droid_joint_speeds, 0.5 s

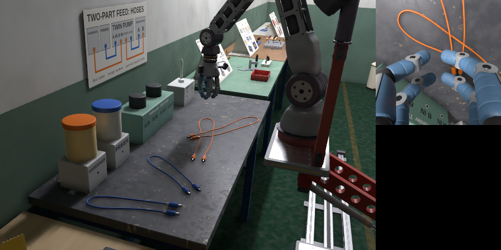R joints 17 16 125 -1 38 -155, 677 -125 164, 0 -1 -100, -75 66 0, 14, tips 18 -18 146, 18 12 145, -18 12 145, -18 -12 145. Torso joints 430. Base. Camera 277 1305 654, 30 -87 -39, -94 -34 4

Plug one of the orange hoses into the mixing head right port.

[-0.26, 0.23, 0.08, 0.02, -0.31, -0.05, 0.86, 0.000, -0.014, 0.008, 0.000, 0.038, 0.013, 0.000, 0.037, 0.014, 0.000, -0.037, 0.014, 0.000, 0.000, 0.000, 0.000]
